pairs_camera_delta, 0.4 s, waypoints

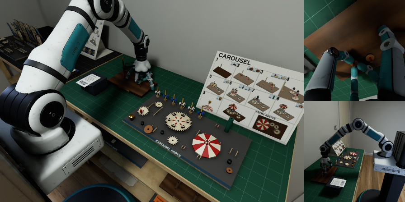R -61 -120 1095, -2 76 65, 48 -56 68, 15, tips 0 -16 133, 91 -30 144, 9 12 133, -9 13 133, -91 -30 144. Base. Camera 644, 1 -76 -65

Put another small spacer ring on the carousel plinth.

position x=+0 y=-10 z=-9 rotation rx=-0.2 ry=+0.5 rz=-0.5 grip=+4 thumb thumb_x=+0 thumb_y=-3 thumb_z=+0 index index_x=-1 index_y=+1 index_z=+1 middle middle_x=+1 middle_y=+2 middle_z=+0 ring ring_x=-1 ring_y=+1 ring_z=+0 little little_x=+1 little_y=+0 little_z=+1 | base forward=+0 left=+0 turn_left=+0.0
